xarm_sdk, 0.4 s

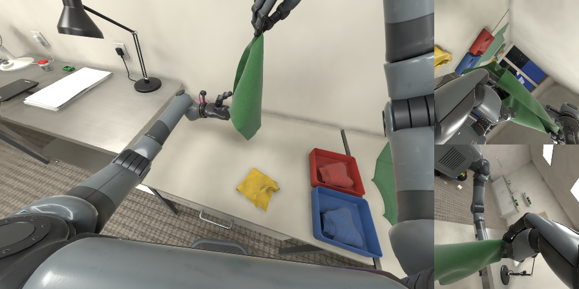R 572 -50 1312, 21 42 -88, -53 81 26, 0, tips 19 45 121, 24 55 124, 6 45 123, -14 43 56. L 586 -5 1105, -28 -45 85, 13 86 50, 24, tips 17 -26 124, 25 -66 125, 6 -67 125, -13 -40 67. Base. Head 6 52. Camera 125 8 1419, 61 6 -79, 10 -99 0
right.set_servo_cartesian([572.4, -50.5, 1312.4, 163.5, 22.9, -153.2])
right.set_gripper_position(0)
right.move_thumb(18.5, 44.7, 121.4)
right.move_index(24.2, 55.0, 124.1)
right.move_middle(5.6, 45.3, 123.1)
right.move_ring(-13.6, 43.3, 56.1)
left.set_servo_cartesian([586.4, -4.8, 1104.5, 30.4, -10.6, -14.4])
left.set_gripper_position(214)
left.move_thumb(16.8, -25.9, 123.7)
left.move_index(25.2, -65.8, 125.2)
left.move_middle(5.6, -67.2, 124.8)
left.move_ring(-13.1, -40.4, 67.0)
base.move(0.0, 0.0, 0.0)
head.move(6.0, 52.0)

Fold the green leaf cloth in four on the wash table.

right.set_servo_cartesian([572.5, -50.6, 1312.4, 163.5, 22.9, -153.2])
right.move_thumb(22.0, 72.8, 105.3)
right.move_index(23.3, 38.2, 116.7)
right.move_middle(5.6, 30.7, 113.1)
right.move_ring(-13.4, 43.4, 56.1)
left.set_servo_cartesian([589.7, -5.5, 1105.3, 30.4, -10.7, -14.4])
left.set_gripper_position(42)
left.move_thumb(17.8, -40.3, 120.7)
left.move_index(23.9, -54.8, 123.1)
left.move_middle(5.6, -58.7, 122.8)
left.move_ring(-13.1, -40.4, 65.0)
head.move(5.9, 52.0)
